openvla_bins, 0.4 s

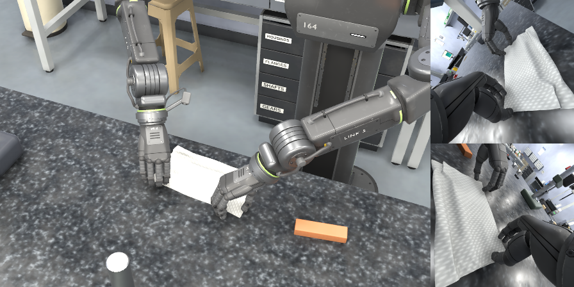R -114 64 1116, -5 73 68, 18 68 -71, 28, tips 12 19 105, 17 60 105, 3 60 105, -11 60 102, -23 61 92. L 38 128 1051, -2 78 63, 100 3 -1, 28, tips 13 -19 104, 18 -59 105, 3 -59 105, -11 -60 102, -23 -61 92. Camera 836, 0 -72 -70

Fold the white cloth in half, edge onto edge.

128 128 128 128 129 129 89 129 128 128 128 128 128 128 128 128 128 128 128 128 128 128 128 129 130 128 128 128 87 128 128 128 128 128 128 128 128 128 128 128 128 128 128 128
